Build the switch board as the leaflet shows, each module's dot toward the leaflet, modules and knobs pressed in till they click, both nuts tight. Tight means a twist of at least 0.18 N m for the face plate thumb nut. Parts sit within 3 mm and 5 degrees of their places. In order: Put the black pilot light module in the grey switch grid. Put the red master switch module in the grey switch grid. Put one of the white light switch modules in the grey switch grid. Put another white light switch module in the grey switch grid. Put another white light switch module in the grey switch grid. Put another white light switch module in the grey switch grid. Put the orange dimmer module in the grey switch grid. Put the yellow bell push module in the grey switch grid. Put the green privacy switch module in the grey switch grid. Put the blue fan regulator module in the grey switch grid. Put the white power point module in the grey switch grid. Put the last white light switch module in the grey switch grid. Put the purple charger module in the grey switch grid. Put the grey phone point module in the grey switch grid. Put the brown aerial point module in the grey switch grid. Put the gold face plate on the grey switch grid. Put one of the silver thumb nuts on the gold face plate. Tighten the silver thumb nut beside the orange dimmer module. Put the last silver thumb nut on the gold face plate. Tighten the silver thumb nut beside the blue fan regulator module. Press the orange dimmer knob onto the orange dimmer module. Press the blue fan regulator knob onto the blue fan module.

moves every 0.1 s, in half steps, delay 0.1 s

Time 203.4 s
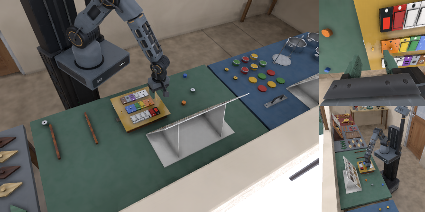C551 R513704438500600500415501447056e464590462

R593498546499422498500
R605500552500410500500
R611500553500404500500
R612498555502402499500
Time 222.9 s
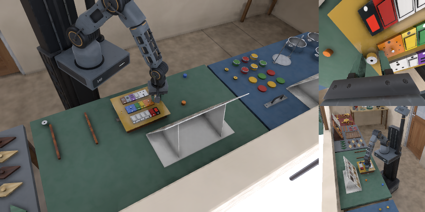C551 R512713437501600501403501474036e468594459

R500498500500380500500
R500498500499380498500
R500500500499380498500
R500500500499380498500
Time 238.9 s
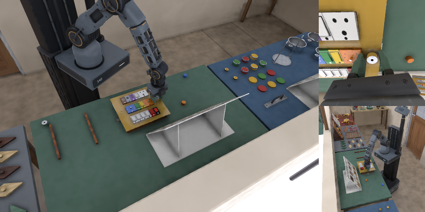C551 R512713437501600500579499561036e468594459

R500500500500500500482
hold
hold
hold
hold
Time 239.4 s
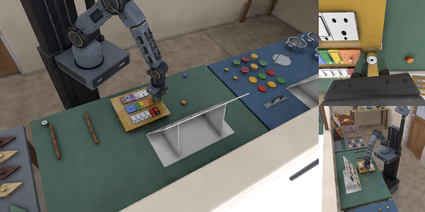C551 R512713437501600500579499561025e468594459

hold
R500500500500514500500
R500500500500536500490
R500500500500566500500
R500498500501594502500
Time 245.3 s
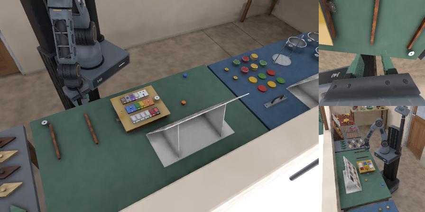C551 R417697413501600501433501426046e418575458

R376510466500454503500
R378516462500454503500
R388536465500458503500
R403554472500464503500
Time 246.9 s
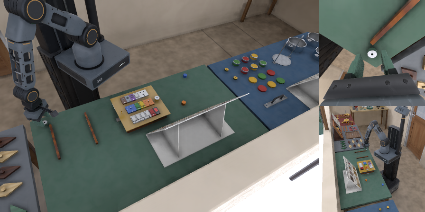C551 R373720401499600500484500401046e392594435

R497522500
R497520500
R498516501
R500510500
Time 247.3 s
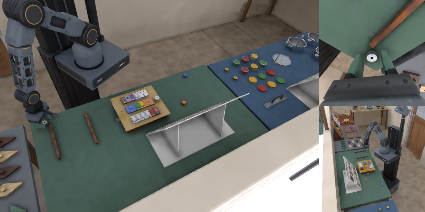C551 R373724401499600500484500401046e390597433

hold
hold
hold
R500500500500500500470
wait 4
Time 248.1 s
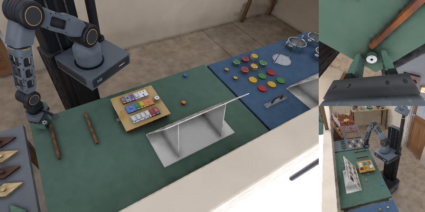C551 R373725401499600500484500401045e390598432

hold
hold
hold
R500492500
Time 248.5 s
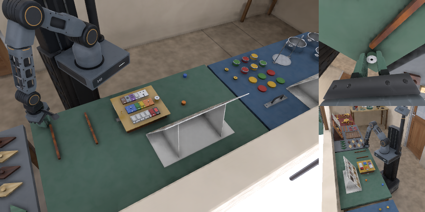C551 R373725401499600500484500401025e390598432

R498480501
R505460504500496500500
R517440503500490500500
R538428504500478500500
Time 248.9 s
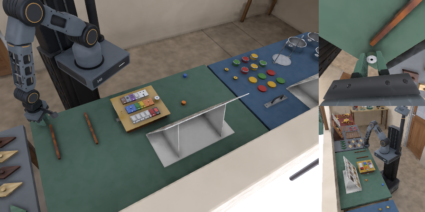C551 R373721402499600500485500401025e391595434

R562428507500464500500
R587438511502450499500
R611452513502438499500
R625468515502430499500
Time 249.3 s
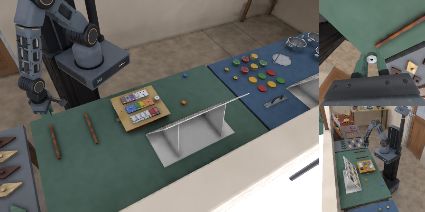C551 R385706403499600500510500400025e402584444

R626484517502428499500
R626494517500426497500
R625500515500426497500
R628504516499428498500
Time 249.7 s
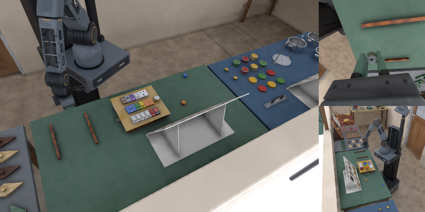C551 R412701407499600500559501419025e416579450

R631504513500428497500
R631502513502426499500
R633504517502426499500
R625506518500432497500
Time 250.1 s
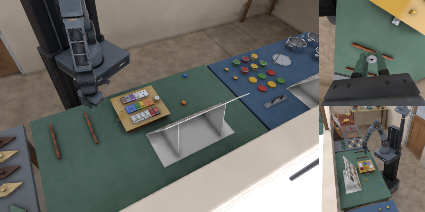C551 R439702410499600500592501461025e428579451

R608504515500440497500
R584506510500452497500
R564512506502464499500
R541518502500476500500
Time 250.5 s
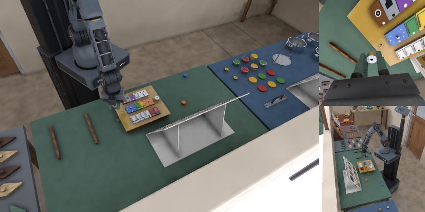C551 R462703413499600499600501504025e438581451

R520518500499488498500
R506512501
R500506500
R498504501
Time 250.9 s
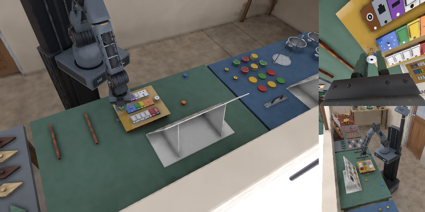C551 R467706414500600499599500515025e443583449

hold
R500500500
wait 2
R500502500
R500504500
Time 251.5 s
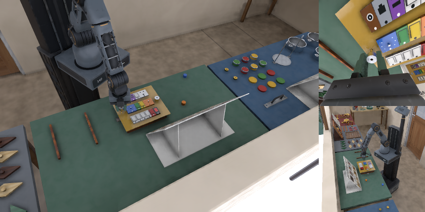C551 R467706414500600499599500515025e443584449

R499506498
R499508498
R499508498
R500508500
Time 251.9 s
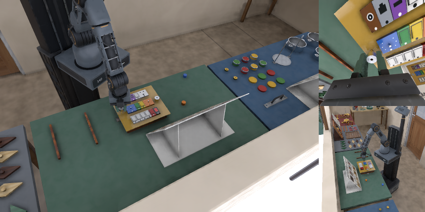C551 R467708414500600499599500515025e443584448

R500508500
R499508498
R499508498
R499506498
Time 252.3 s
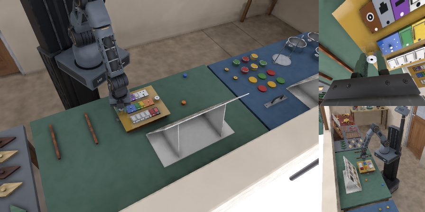C551 R467710413500600499599500515025e444585447

R500504500
R500502500
hold
hold
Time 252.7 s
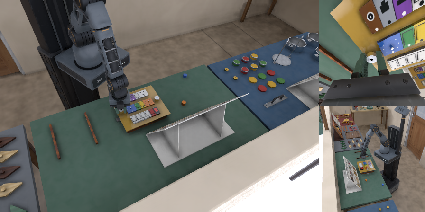C551 R467711413500600499599500515025e444586446

R500500500
R500502500
R500506500
R500506500
R500506500
R500506500
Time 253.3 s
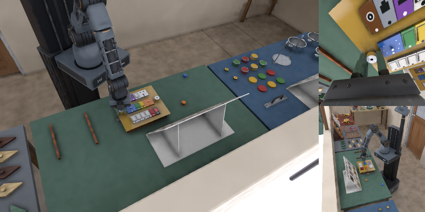C551 R467712413500600499599500515025e445587445

R500508500
hold
hold
R500508500500524500500
R500508500500554500500
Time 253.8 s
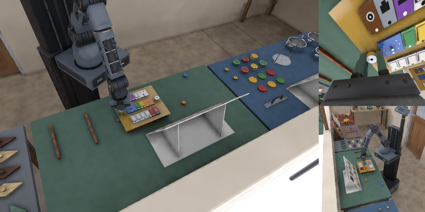C551 R467712413500600499599500513025e445587445

R500508500500584500500
R500508500500608500500
R500508500500620500500
R501508502500622500500
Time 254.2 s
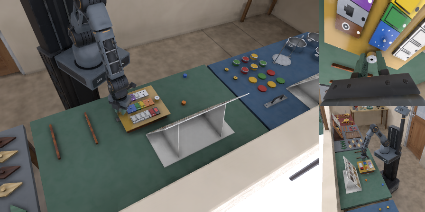C551 R467712413499600500586500449025e445587445

R503506500500622500500
R503506500500622500500
R503506500499622498500
R503506500499624498500
